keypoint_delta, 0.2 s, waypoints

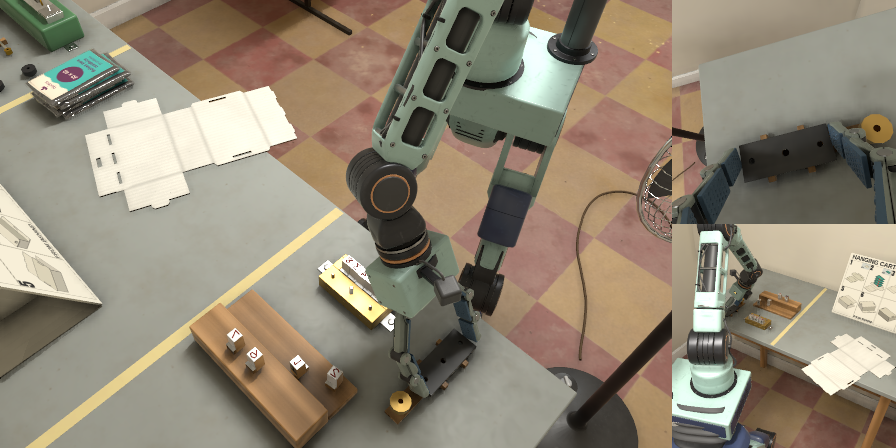R 145 728 333, 34 87 -34, -71 0 -71, 100. Base. Camera 1557, 0 79 61, 100 0 0

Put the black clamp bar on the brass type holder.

R500500500493500493507500507 B500500500
